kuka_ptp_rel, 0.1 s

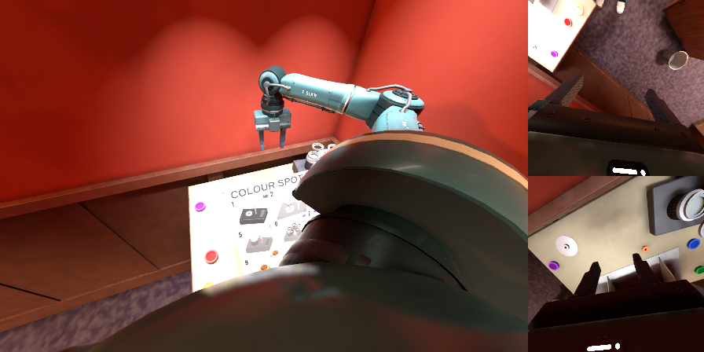R joints 61 83 -56 99 -94 97 57, 396 -480 230, -1 -2 -100, -67 -75 2, 58. L joints 128 34 -94 86 -59 109 -124, 434 165 490, 0 0 -100, 0 100 0, 110. Torso joints 503. Base. Head -50 44. Camera 82 -63 584, 46 -55 -70, -77 -64 0

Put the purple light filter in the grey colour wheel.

R: PTP_REL {A1 3.37, A2 -3.32, A3 -2.69, A4 0.06, A5 -0.52, A6 1.05, A7 3.23}
L: PTP_REL {A1 -0.07, A2 0.12, A3 -0.03, A4 0.24, A5 -0.04, A6 -0.13, A7 0.08}
SET_torso({t1 1.2})
